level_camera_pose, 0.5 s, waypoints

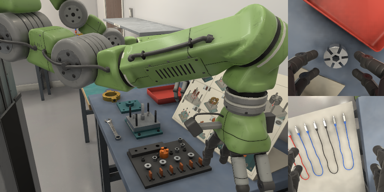R 152 311 343, 1 100 0, -14 0 99, 126, tips 18 -74 147, 18 74 147, -18 74 147, -18 -74 147. L 186 434 1041, 6 100 -4, 60 0 80, 63, tips 18 39 147, 18 -40 146, -18 -39 146, -18 39 146. Base. Camera 481, 0 38 93, 100 1 0
R538578336501600500486500599126t500500500i500500500m500500500r500500500 L546608510506600496560500580063t500500500i500500500m500500500r500500500 B500500500

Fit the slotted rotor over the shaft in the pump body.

R538578336500600500486500599126 L547613510506600496560500580051t500493500i500506500m500507500r500494500
